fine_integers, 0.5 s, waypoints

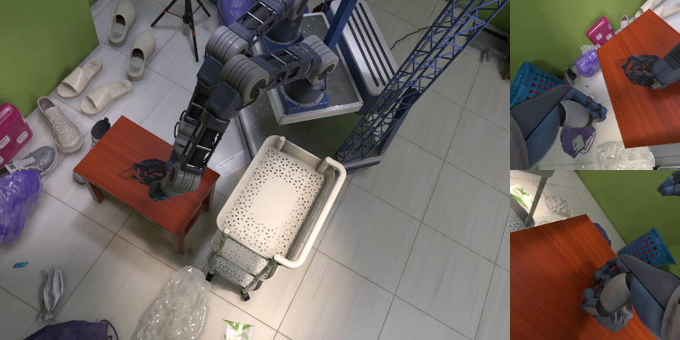R 673 255 371, 0 0 -100, 70 71 0, 12, tips 14 22 91, 14 57 91, 5 36 62, -8 33 55. L 740 388 530, -20 7 -98, -91 36 21, 0, tips 13 -39 104, 21 -42 106, 5 -40 104, -8 -34 54. Camera 794 878 1842, -25 -35 -90, -95 28 16
67274,25452,37095,11915,29055,5,1191,1419,2197,9069,1429,5660,9142,534,3637,6230,-824,3348,5544,73950,38793,53041,16930,-24799,-2607,0,1315,-3885,10418,2061,-4242,10568,490,-4013,10443,-845,-3443,5374

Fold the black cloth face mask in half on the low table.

69904,24114,43039,10851,29511,28,1206,1460,2132,9001,1485,5658,9143,534,3709,6170,-826,3348,5554,73948,38795,53046,16932,-24801,-2611,56,1302,-4224,10309,1938,-3973,10475,490,-3900,10382,-843,-3442,5383
